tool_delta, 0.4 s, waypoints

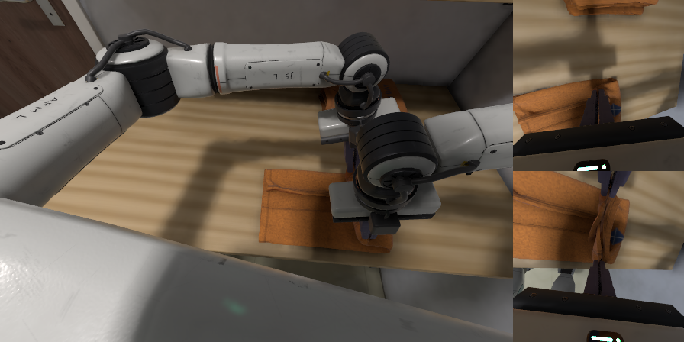R 219 423 132, 31 95 -2, 95 -31 -7, 2. L 226 423 287, 31 95 -2, 95 -32 -6, 4. Base. Head 14 57. Camera 1287, 0 84 54, 100 0 0

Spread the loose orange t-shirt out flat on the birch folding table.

R498502501500500501498 L498504501500500501496 E500499
